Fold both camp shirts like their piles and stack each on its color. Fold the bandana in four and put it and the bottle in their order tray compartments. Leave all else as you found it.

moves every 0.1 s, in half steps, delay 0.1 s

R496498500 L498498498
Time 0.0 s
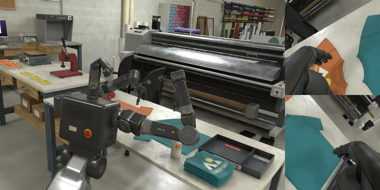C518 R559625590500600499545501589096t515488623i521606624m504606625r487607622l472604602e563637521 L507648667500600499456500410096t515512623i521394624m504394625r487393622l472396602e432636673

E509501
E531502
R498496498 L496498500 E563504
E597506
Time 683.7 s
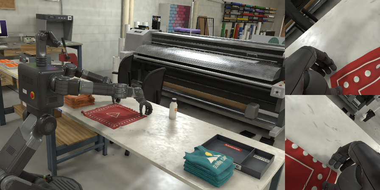C518 R515689710500600500566500575036t515521624i521573625m504573625r487573621l472575609e471617621 L454690768500600499434499425034t515478624i521428625m504428625r488428622l472426609e362617740

L496500498
R496500498 L496502498
R496502498 L496504501
R497506500 L496504501
R497504500 L497506500
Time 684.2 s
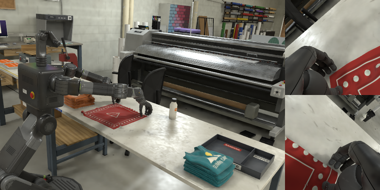C518 R515690710500600500566500575036t515521624i521573625m504573625r487573621l472575609e471617621 L454691768500600499434499425034t515478624i521428625m504428625r488428622l472426609e362618740

R497504500 L499506498
R497504500 L497506500
R497508500
hold
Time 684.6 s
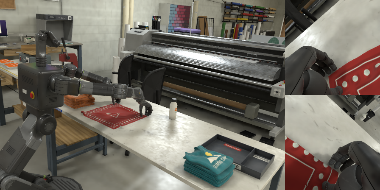C518 R515690710500600500566500575036t515521624i521573625m504573625r487573621l472575609e471617622 L454691768500600499434500425034t515478624i521428625m504428625r488428622l472426609e363619739

L497506500
Rt501500501
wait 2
R497508497t501505500i500496500m500495500r500495500l500496500 Lt501495500i500505500m500504500r500506500l500506500
L496506498
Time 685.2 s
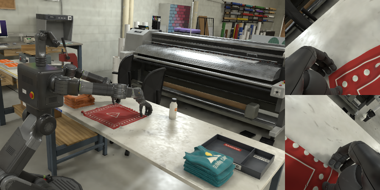C518 R515690710500600500566500575036t514521625i521573625m504572625r487573621l472575609e470618622 L454691768500600499434500425034t515478624i521428625m504428625r488428622l472427609e363619739

R496508495t501506500i500496500m500495500r500495500l500495500 L495506497t500495500i500505500m500504500r500506500l500505500
R496506495t500505500i500496500m500495500r500495500l500495500 L493506498t500496500i500505500m500504500r500506499l500505500
Rt500505500i500496500m500495500r500495500l500495500 L493506498i500505500m500504500r500506500
R497506497t500505500i500496500m500495500r500495500l500494500 L493506498t500497500i500506500m500504500r500506500l500505500
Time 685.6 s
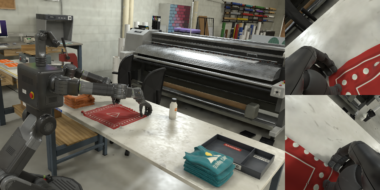C518 R515690709500600500566500575025t515526625i521567625m504565625r487565621l472568609e471617621 L454691768501600499434500425023t515472624i521434626m504434625r488437622l472434609e362618740

R495506497t500505500i500496500m500495500r500495500l500494500 L492504497t500496500i500506500m500504500r500505500l500504500
Rt500505500i500496500m500495500r500495500l500494500 Lt500496500i500506499m500504500r500506500l500504500
Rt501505500i500496500m500495500r500495500l500494500 L493506495t500496500i500507499m500504500r500506500l500504500
R497506497t501505500i500496500m500494500r500495500l501494500 Lt500496500i500506499m500505500r500506500l500504500
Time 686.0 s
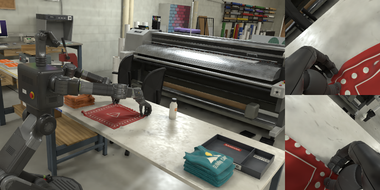C518 R514690709500600500566500575015t514531625i521562625m504560626r487559622l472561609e471617621 L454691767501600499434500425014t515468624i521440625m504439625r488444622l472440609e362618740

Rt501506500i500495500m500494500r500495500l501494500 Lt500496500i500504500m500505500r500506500l500504500
Rt500506500i500495500m500494500r500495500l500494500 Lt501496500i500504500m500505500r500506500l500504500
Rt500506500i500495500m500494500r500495500l500494500 Lt500496500i500504500m500505500l500504500
Rt500507499i500495500m500494499r500495500l500495500 Lt500496500i500505500m500505500l500504500
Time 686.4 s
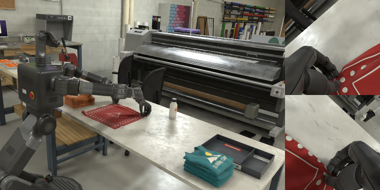C518 R514690709500600500566500575004t515536625i521557626m504553626r487553622l472553610e471617621 L453691767500600499434500425004t515464624i521446625m504445625r487451622l472445609e362618740

Rt501508499i500494500m500494499r500495500 Lt500495500i500505500m500505500l501505500
R497506497t501503499i500494499 Lt500495500i500506499m500506500l501504500
Ri500493498m501497499 Lt500497499i500503499m500502499
R497506497498502501500t501509497i500496498m501496498 Lt501491497i499506498m501503498
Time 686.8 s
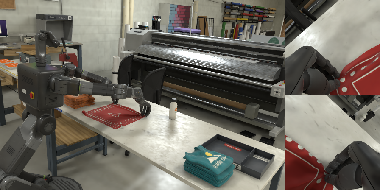C518 R515690709500600500566500575000t515536626i521552626m503550627r487547622l472549610e471617621 L453691767500600499434500425000t515463625i521449626m503450626r488453622l473450609e362618740

Rt501514496i500495498m501495497 Lt501485496i499508497m501504498
R497506497t501516495i500494497 Lt501485496
Ri499493498
Lm500504498
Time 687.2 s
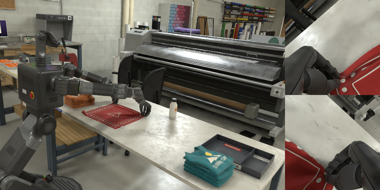C518 R515690709500600500567500574000t515538625i522551625m504550626r487547622l472549610e471617621 L453691767500600499434500425000t515462625i522449626m504450626r488453622l473451609e362618740

hold
Rt501517495i500493497m500493497 Lt501484495i499510497m500505498
R497500497t503526490i499489495m501491496 L496502501t502476490i498514494m501507496
R496494495499498498500t504533486i499485493m501489495 L496496498t503469486i497518492m501509496
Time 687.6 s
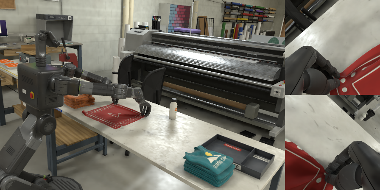C518 R515690709500600500567500574000t515538625i521551626m503550627r487547622l472549610e471617621 L453691767500600499434500425000t515462625i522449626m504451626r488453622l473451609e362618740

R496482495t504532485 L495484497502500499500t503468485
R496470495500498497500 L493470495i497519492
R493458495503500497500i503483493 L490460495503500497500
R489458494503500497500 L491456492505500496500t503471486m501508496
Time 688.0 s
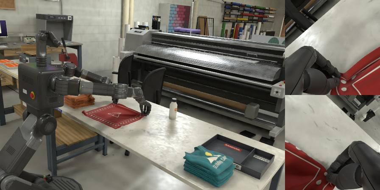C518 R514687709501600500566500575000t513540625i517552625m502550627r487547622l472549610e471615618 L453688766501600500434500425000t515455623i522453624m504452625r488453622l473451609e360615742

R488458492503500497500 L489458491
R488460492503500497500 L488458489502500496500
R488460492503500495500 L485460486503500497500m500509495
R486462491505500496500 L486460483505500496500e485466510
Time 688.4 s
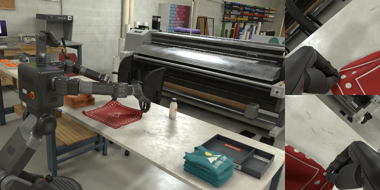C518 R513679707502600502566497575000t514540625i519552626m502549626r487547622l472549610e472612614 L452680765503600502434504425000t515455623i523452625m505452626r488453622l473451609e356609745

R484460488505500496500 L484462482505500496500e487466509
R483462483503500497500e500480473 L481464485
R483464483503500497500 L480466483503500497500
R483468486503500497500 L480468483503500497500
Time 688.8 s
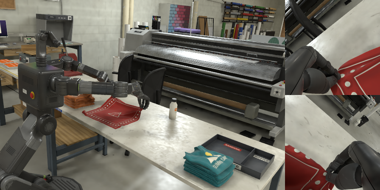C518 R510672705505600505566493575000t514540625i519552626m502549626r487547622l472549610e472609608 L449674762505600505435507425000t513453623i523453625m502452626r488453622l473451609e353603747

R484476488 L481474485503500497500
R488482489502500499500 L487482488
R492488494 L492490494
L496494498
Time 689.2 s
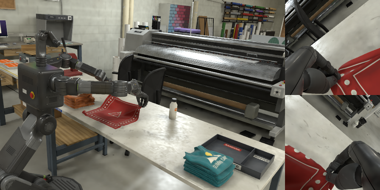C518 R508668702506600506566491575000t514540625i519552626m502549626r487547622l472549610e472608604 L446669759507600506435509425000t513453623i523453625m502452626r488453622l473451609e351600749

hold
hold
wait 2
R495492497502500499500 L492492497502500499500
R491486492503500497500 L488486492503500497500
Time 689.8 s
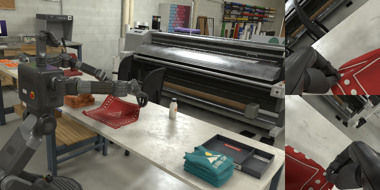C518 R508668702506600506566491575000t514540625i519552626m502549626r487547622l472549610e472608604 L446669759507600506435509425000t513453623i523453625m502452626r488453622l473451609e351600749

R484476488503500495500 L481476485505500496500
R479470481503498495500 L477470477505500496500
R476468478505500496500 L474466473505500496500
R473472475506500495500 L472468471505500496500
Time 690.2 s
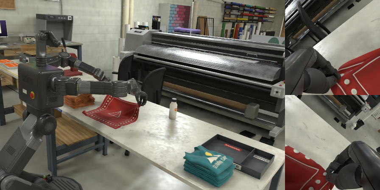C518 R506663700509599509565488575000t514540625i519552626m502549626r487547622l472549610e471607599 L443665756509599509435513425000t513453623i523453625m502452626r488453622l473451609e347596750

R473474475506500495500 L471474470505500496500e483474504
R472478474506500495500 L468478469506500495500
R471480472505500496500 L467482468506500495500
R469486471505500496500 L465484466505500496500
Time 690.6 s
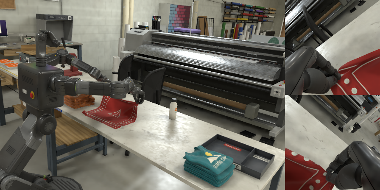C518 R501659695512598513565482574000t514540625i519552626m502549626r487547622l472549610e470606591 L438660750512598513436518426000t513453623i523453625m502452626r488453622l473451609e344592751

R468486469505500496500 L464486465503500497500
R468488467505500496500 L461488465503500497500e487486503
R467490468505500496500 L460490463505500496500e489486502
R468492467505498496500 L461490465505500496500e490484501
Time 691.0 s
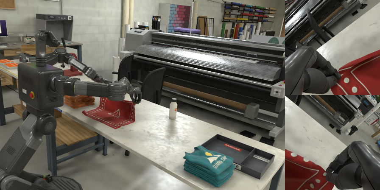C518 R496657689515598516565478573000t514540625i519552626m502549626r487547622l472549610e468607583 L432658744515598515436521426000t513453623i523453625m502452626r488453622l473451609e341589752

R468494469503498497500 L463496466505500496500
R468494469505500496500 L467496468505500496500
R467500471 L465504466505500496500
R467506468503500497500 L465510466503500497500
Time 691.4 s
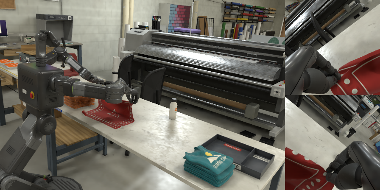C518 R490656683517597519564474573000t514540625i519552626m502549626r487547622l472549610e466608576 L425657737518597519437526427000t513453623i523453625m502452626r488453622l473451609e340589753

R468510469505500496500 L464514465503500497500
R465514469505500496500 L464516465503500497500e509506498
R464518468505500496500 L464520465505500496500e515506495
R465522466 L465522466e516510494
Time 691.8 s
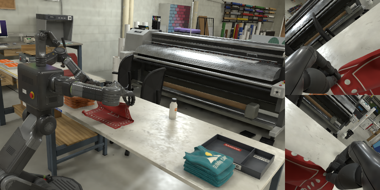C518 R484659677520596521563471572000t514540625i519552626m502549626r487547622l472549610e462609570 L419660730520596521437529428000t513453623i523453625m502452626r488453622l473451609e341590752

R467526465503500497500 L465524466503500497500e517516496
R467528468503500497500e486518478 L465528466503500497500e519520494
R469526471505500496500e482506470 L467526468505500496500
R471524472505498496500 L470524468505500496500
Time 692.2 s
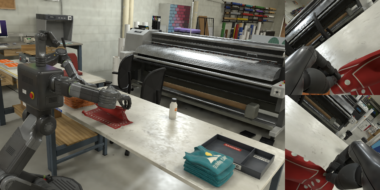C518 R478664671521595523563468571000t514540625i519552626m502549626r487547622l472549610e459611564 L413665724522595523438532428000t513453623i523453625m502452626r488453622l473451609e344593751

R471526472505498496500 L471528470505500496500
R472528474 L471530472
R475528477503500497500 L472530474503500497500
R477530480503500497500 L475532477505500496500
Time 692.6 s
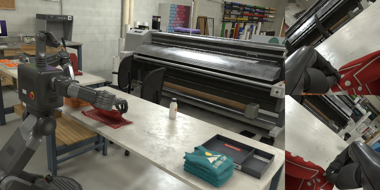C518 R473669666524594526562465571000t514540625i519552626m502549626r487547622l472549610e456612560 L408670718524594526439535429000t513453623i523453625m502452626r488453622l473451609e349599750

R479534479505500496500 L475534477
R480536480505500496500 L477536477505500496500e528534484
R480536480 L477534480e527532482
R483532483503500497500 L481532482503500497500
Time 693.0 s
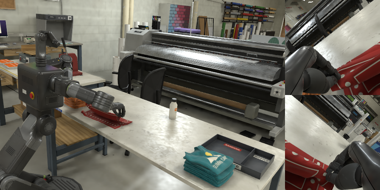C518 R470676662526592529561461569000t514540625i519552626m502549626r487547622l472549610e455612558 L404677714526592528440539430000t513453623i523453625m502452626r488453622l473451609e354605747

R485530486 L483530486503500500500
R489518491503500497500 L488520489503500497500e506536495
R495508497 L492510497502500499500e499526498
hold
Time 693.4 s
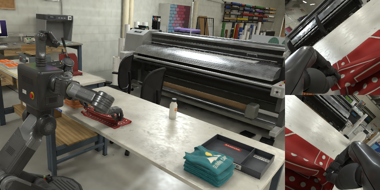C518 R467681659527591530560459569000t514540625i519552626m502549626r487547622l472549610e455613558 L401682711528591530440541431000t513453623i523453625m502452626r488453622l473451609e355612746

L498500501
hold
hold
hold
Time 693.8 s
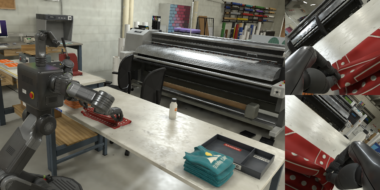C518 R467681659527591531560459569000t514540625i519552626m502549626r487547622l472549610e455613558 L401682711528591530440541431000t513453623i523453625m502452626r488453622l473451609e355612746

hold
R500498503 L500500503
hold
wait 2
R500504500496500501500 L500504503497500503500
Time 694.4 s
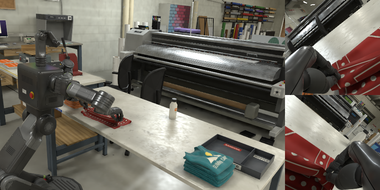C518 R468681659527591531560459569000t514540625i519552626m502549626r487547622l472549610e455613559 L401682711527591530440541431000t513453623i523453625m502452626r488453622l473451609e355612746

R501508502493500504500 L501508502494500505500
R501512504491502508500 L504510502492500507500
R501510504492502507500 L504510502492500507500
R500506503
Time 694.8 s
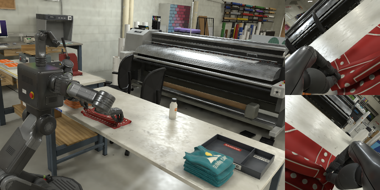C518 R468683659524594526562465570000t514540625i519552626m502549626r487547622l472549610e456613560 L402684711524594526439535429000t513453623i523453625m502452626r488453622l473451609e354612747

L500502500497500503500
R497498500498500501500
R497498500
hold
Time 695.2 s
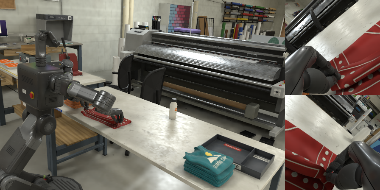C518 R468684659523594525563466570000t514540625i519552626m502549626r487547622l472549610e457613560 L402685711523594525438534429000t513453623i523453625m502452626r488453622l473451609e354612747

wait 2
Rt504526488i501487494m502494495r500503501l499503500 Lt504481491i497512495m502505497r500498500l499498501
Rt502505497i502504500m502508500r499512501l497511502 Lt503500498i499498499m501493499r500492500l496488502
Rt501481500i501522500m500525500r498528501l499529501 Lt502522502i499479501m500477501r499476501l497478501
Rt500471500i500526499m501525500r500527500l501530499 Lt501528502i499475500m501472501r499474500l501475499
